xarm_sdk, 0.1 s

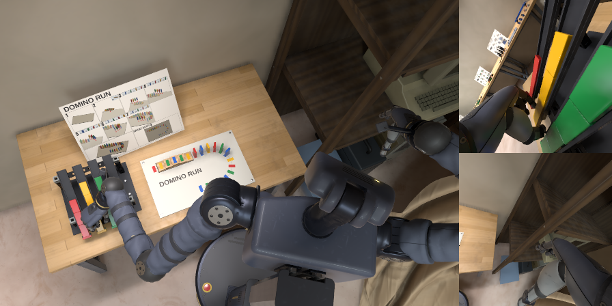R 350 -175 586, 0 0 -100, 100 0 0, 96, tips 15 -12 123, 21 106 124, 4 106 125, -13 107 122, -28 104 102. L 33 655 57, -25 -17 -96, 56 -83 0, 23, tips 15 -20 124, 16 -73 126, 7 -44 74, -10 -40 66, -21 -39 60. Base. Camera -185 245 1470, 39 -1 -92, 19 -98 9
right.set_servo_cartesian([349.8, -175.4, 586.2, -180.0, 0.0, 90.0])
right.set_gripper_position(850)
right.move_thumb(15.0, -12.1, 123.1)
right.move_index(21.1, 105.7, 124.2)
right.move_middle(3.9, 106.3, 125.3)
right.move_ring(-12.5, 106.7, 121.6)
right.move_little(-28.2, 104.4, 102.2)
left.set_servo_cartesian([33.3, 654.6, 56.7, -180.0, 17.2, 34.1])
left.set_gripper_position(207)
left.move_thumb(14.7, -20.2, 124.3)
left.move_index(15.6, -73.3, 125.7)
left.move_middle(6.6, -43.8, 73.7)
left.move_ring(-9.9, -39.8, 66.1)
left.move_little(-21.4, -38.7, 60.0)
base.move(0.0, 0.0, 0.0)

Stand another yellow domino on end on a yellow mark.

right.set_servo_cartesian([349.9, -175.4, 586.1, -180.0, 0.0, 90.0])
right.move_thumb(14.9, -12.0, 123.1)
left.set_servo_cartesian([33.0, 654.4, 56.6, -180.0, 17.3, 34.1])
left.set_gripper_position(162)
left.move_thumb(14.7, -25.2, 124.3)
left.move_index(14.6, -67.4, 125.8)
left.move_middle(6.6, -43.9, 73.8)
left.move_ring(-10.0, -39.9, 65.9)
left.move_little(-21.2, -38.7, 60.1)
base.move(0.0, 0.1, 0.0)
